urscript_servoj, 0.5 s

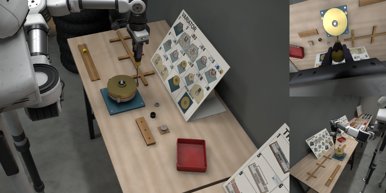R joints -86 110 80 108 68 93 -27, 638 214 1085, -1 0 -100, -4 100 0, 31. Torso joints 668. Base. Camera 248 -831 1982, 26 64 -72, 93 -36 3
servoj([-1.4966, 1.9198, 1.3988, 1.8832, 1.1845, 1.6264, -0.4698])
rq_move(183)
set_torso([0.668])
set_base([0.000, 0.000, 0.0000])

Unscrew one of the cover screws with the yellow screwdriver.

servoj([-1.4988, 1.9245, 1.4030, 1.8930, 1.1843, 1.6085, -1.6547])
rq_move(254)
set_base([0.000, 0.000, 0.0002])
